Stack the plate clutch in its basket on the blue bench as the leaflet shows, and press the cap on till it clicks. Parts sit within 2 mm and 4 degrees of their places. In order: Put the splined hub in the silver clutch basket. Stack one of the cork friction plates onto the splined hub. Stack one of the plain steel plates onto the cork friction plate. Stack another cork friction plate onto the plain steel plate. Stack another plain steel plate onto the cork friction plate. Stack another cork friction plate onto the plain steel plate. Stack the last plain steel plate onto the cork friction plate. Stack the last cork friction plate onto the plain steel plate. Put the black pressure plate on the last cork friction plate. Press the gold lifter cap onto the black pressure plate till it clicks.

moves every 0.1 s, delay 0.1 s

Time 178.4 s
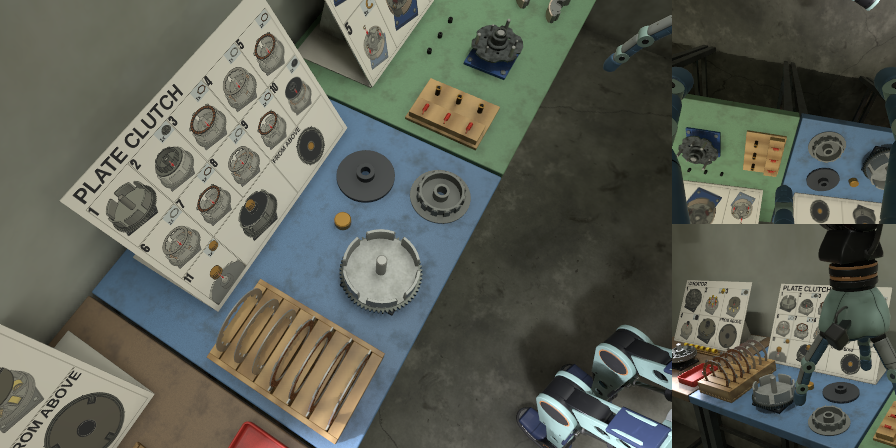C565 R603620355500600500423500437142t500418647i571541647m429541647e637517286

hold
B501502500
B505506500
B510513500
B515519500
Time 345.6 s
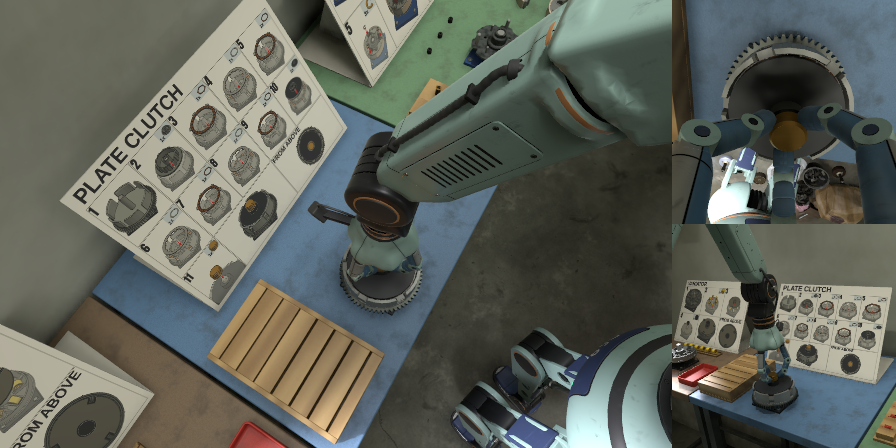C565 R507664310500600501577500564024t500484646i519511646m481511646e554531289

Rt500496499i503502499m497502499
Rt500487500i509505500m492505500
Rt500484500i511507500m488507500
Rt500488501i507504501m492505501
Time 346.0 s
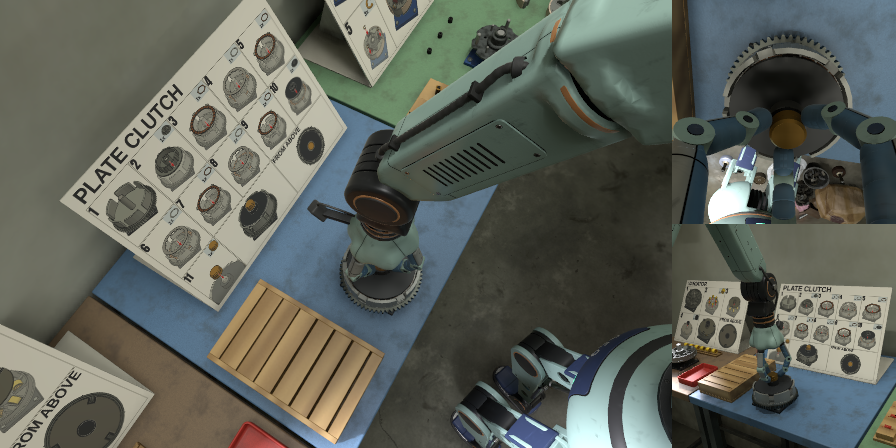C565 R507663310500600501577500564038t500475646i524514646m475514646e554530288

Rm497502500
hold
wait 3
R500495500t500488500i510506500m490506500
R500490500t500487500i511507500m489506500
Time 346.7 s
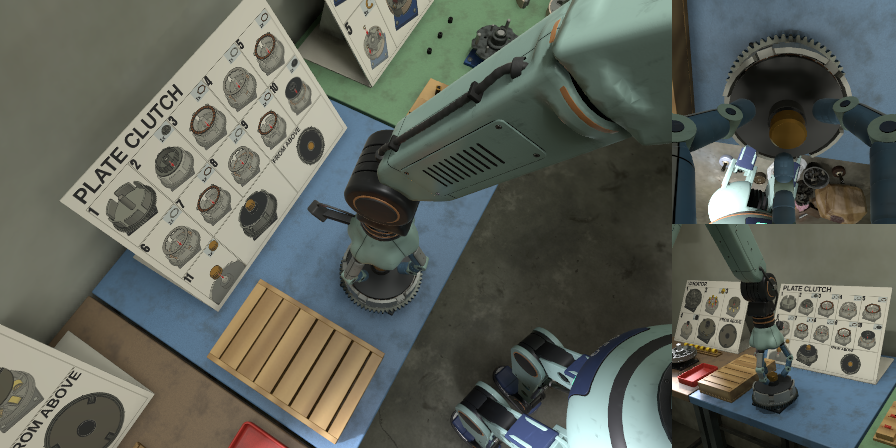C565 R507663310500600501577500564052t500466647i529517647m470517646e554530288

R500485500i510506500
R501481500
R503477500
R505475500
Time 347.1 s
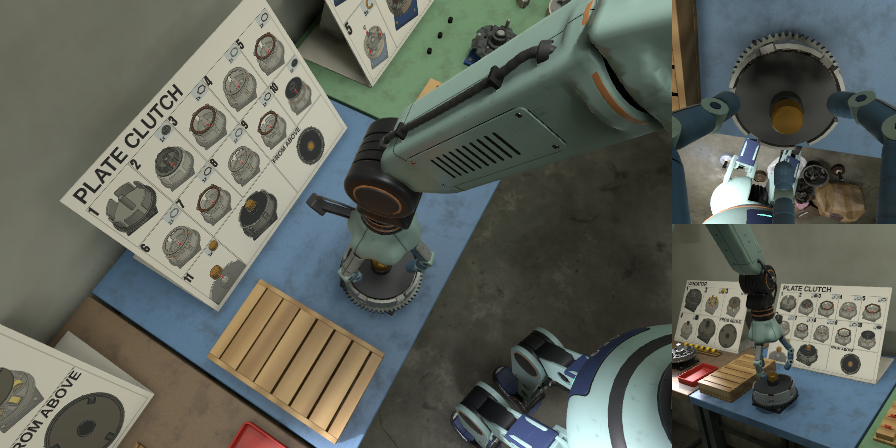C565 R507657310500600501577500564076t500454647i540523647m460523646e558527286

R507476500
R509476500
R513478501
R515479502
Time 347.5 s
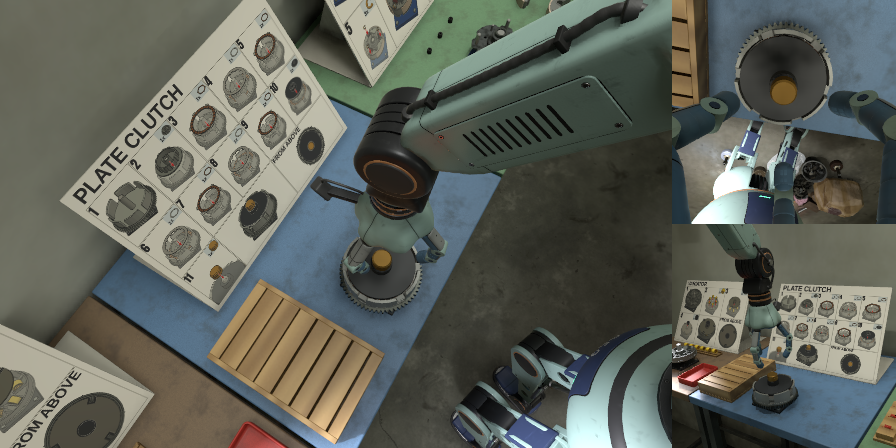C565 R510645310500600501577500564078t500453647i541524647m459523646e568521282

R516479502
R516480502
R514483501
R511486500
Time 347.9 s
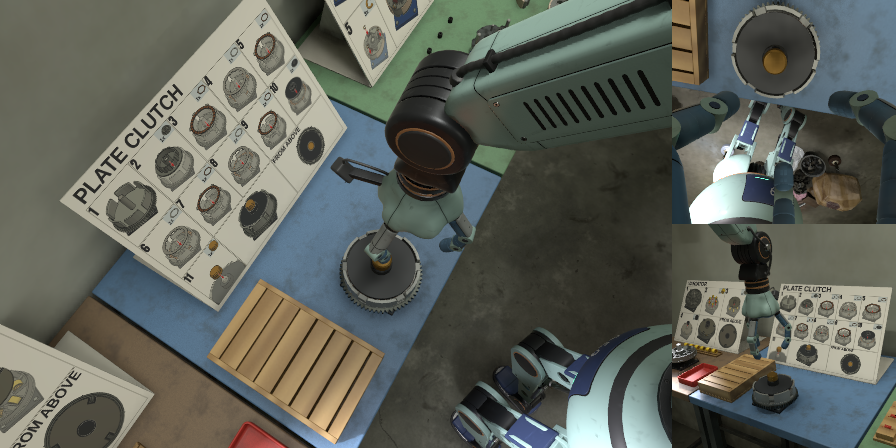C565 R518636311499600501577500564078t500453647i541524647m459523646e577517278

R508489500
R505492500
hold
hold
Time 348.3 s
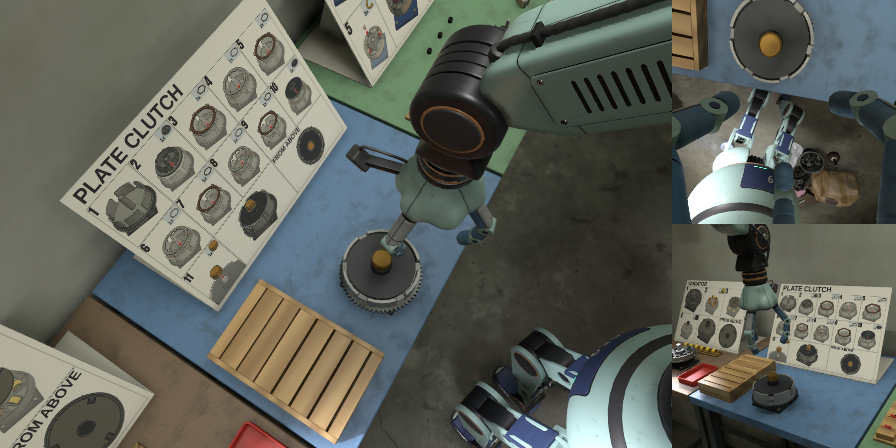C565 R521631310500600501577500564078t500453647i541524647m459523646e581515276

hold
R500500500
hold
hold
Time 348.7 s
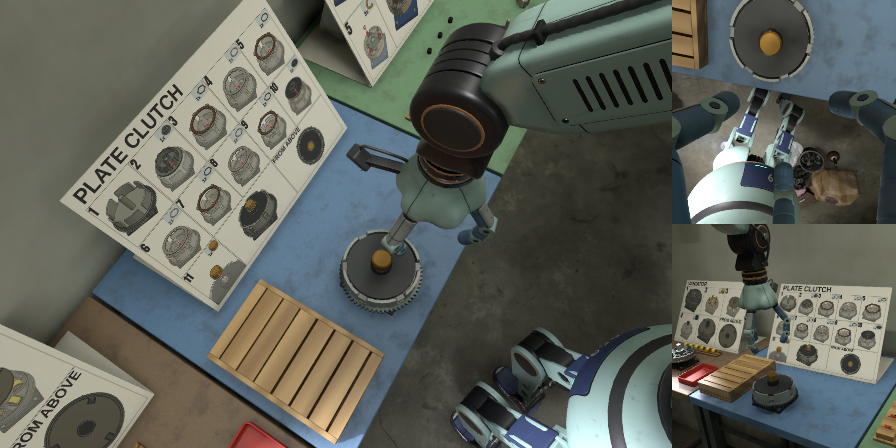C565 R521631310500600501577500564078t500453647i541524647m459523646e580516276

hold
hold
hold
hold
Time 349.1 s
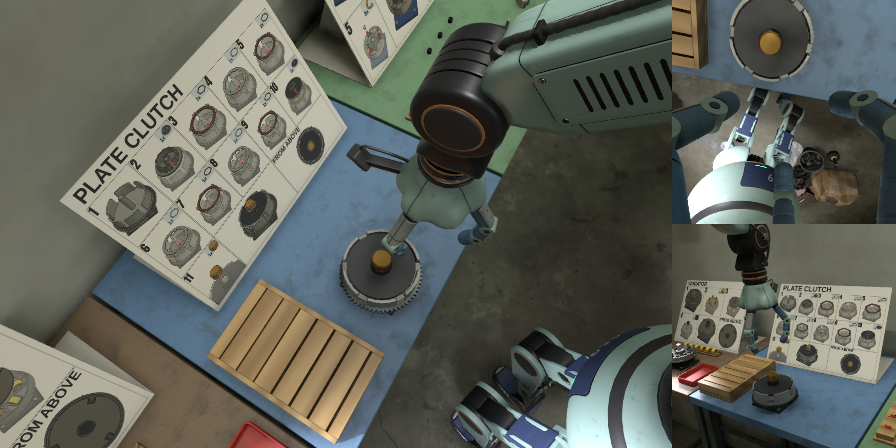C565 R521631310500600501577500564078t500453647i541524647m459523646e580516276

hold
hold
hold
hold
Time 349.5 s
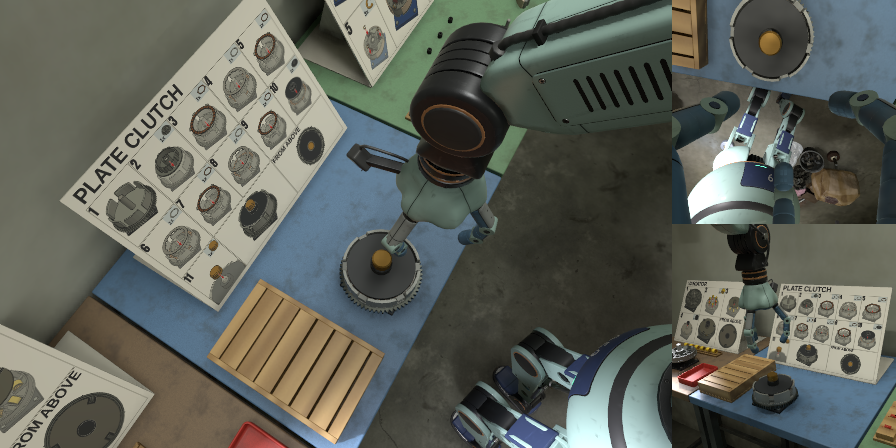C565 R521631310500600501577500564078t500453647i541524647m459523646e580516276

done
